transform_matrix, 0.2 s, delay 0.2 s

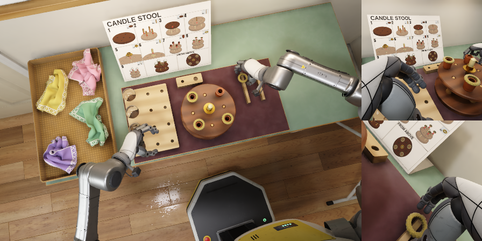R 710 -177 45, 1 1 -100, 96 27 2, 56, tips 12 13 134, 26 86 136, 7 86 135, -11 44 68. L 529 283 192, -13 -60 -79, -98 20 0, 55, tips 13 -15 134, 26 -86 135, 7 -86 136, -11 -43 71. Base. Camera 423 217 1087, 17 -6 -98, -30 -95 0
right matrix: -0.273 0.962 0.014 0.710 0.962 0.273 0.006 -0.177 0.002 0.015 -1.000 0.045; gripper: 0.056; thumb: 0.012 0.013 0.134; index: 0.026 0.086 0.136; middle: 0.007 0.086 0.135; ring: -0.011 0.044 0.068
left matrix: -0.159 -0.979 -0.126 0.529 -0.772 0.202 -0.603 0.283 0.616 0.001 -0.788 0.192; gripper: 0.055; thumb: 0.013 -0.015 0.134; index: 0.026 -0.086 0.135; middle: 0.007 -0.086 0.136; ring: -0.011 -0.043 0.071
base: 0.000 0.000 0.000

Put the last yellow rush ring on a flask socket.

right matrix: -0.273 0.962 0.014 0.710 0.962 0.273 0.006 -0.178 0.002 0.016 -1.000 0.046; thumb: 0.012 0.015 0.134; index: 0.025 0.087 0.136; middle: 0.007 0.087 0.135; ring: -0.011 0.043 0.071
left thumb: 0.012 -0.015 0.134; ring: -0.011 -0.044 0.071
